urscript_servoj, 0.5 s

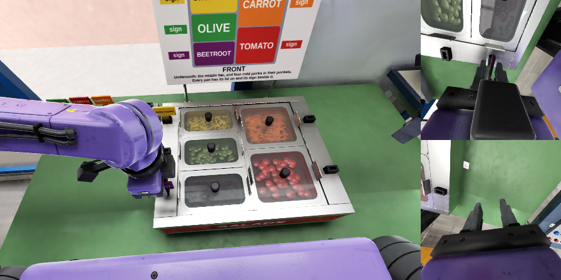R joints 122 102 84 118 30 156 -79, 338 -471 993, 0 0 -100, 50 -87 0, 40. L joints 121 45 81 142 -36 -97 34, 269 96 937, -1 0 -100, -100 0 1, 22. Torso joints 656. Base. Head -4 58. Camera 119 -5 1357, 53 -4 -85, -7 -100 0
servoj([2.1331, 1.7836, 1.4734, 2.0643, 0.5178, 2.7280, -1.3823]) # right
rq_move(147) # right
servoj([2.1169, 0.7817, 1.4113, 2.4839, -0.6240, -1.6980, 0.5872]) # left
rq_move(194) # left
set_torso([0.656])
set_base([0.000, 0.000, 0.0000])
set_head([-0.0711, 1.0119])

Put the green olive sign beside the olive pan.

servoj([2.1362, 1.7830, 1.4681, 2.0668, 0.5206, 2.7237, -1.3754]) # right
servoj([2.2069, 0.9946, 1.4239, 2.4339, -0.4458, -1.9022, 0.4595]) # left
set_torso([0.657])
set_base([0.000, 0.000, 0.0002])
set_head([-0.0713, 1.0103])
